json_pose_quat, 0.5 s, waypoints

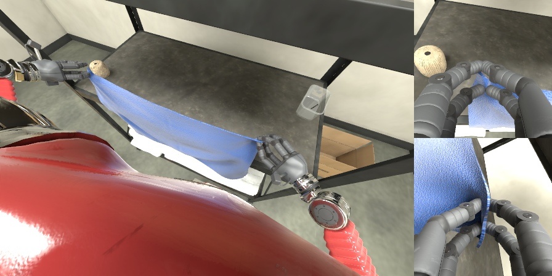R 346 -58 994, 60 78 -17, 38 -9 92, 0, tips 18 -6 147, 18 7 147, -18 6 147, -18 -5 147. L 345 716 1019, 86 -8 -51, -2 -99 12, 0, tips 18 3 146, 18 -6 147, -18 -4 147, -18 12 145. Head 25 63. Camera 76 26 1425, 41 19 -89, 42 -91 0
{"right": {"position": [0.346, -0.058, 0.994], "rotation": [0.095, 0.373, 0.668, 0.637], "gripper": 0.000, "thumb": [0.018, -0.006, 0.147], "index": [0.018, 0.007, 0.147], "middle": [-0.018, 0.006, 0.147], "ring": [-0.018, -0.005, 0.147]}, "left": {"position": [0.345, 0.716, 1.019], "rotation": [0.060, 0.868, 0.020, 0.493], "gripper": 0.000, "thumb": [0.018, 0.003, 0.146], "index": [0.018, -0.006, 0.147], "middle": [-0.018, -0.004, 0.147], "ring": [-0.018, 0.012, 0.145]}, "head": [0.428, 1.100]}

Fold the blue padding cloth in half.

{"right": {"position": [0.382, -0.062, 0.999], "rotation": [0.172, 0.405, 0.654, 0.616], "thumb": [0.018, 0.027, 0.124], "index": [0.018, -0.038, 0.112], "middle": [-0.018, -0.039, 0.111], "ring": [-0.018, 0.040, 0.110]}, "left": {"position": [0.383, 0.713, 1.023], "rotation": [0.036, 0.874, 0.017, 0.484], "thumb": [0.018, -0.027, 0.125], "index": [0.018, 0.038, 0.112], "middle": [-0.018, 0.038, 0.112], "ring": [-0.018, -0.029, 0.117]}, "head": [0.429, 1.100]}
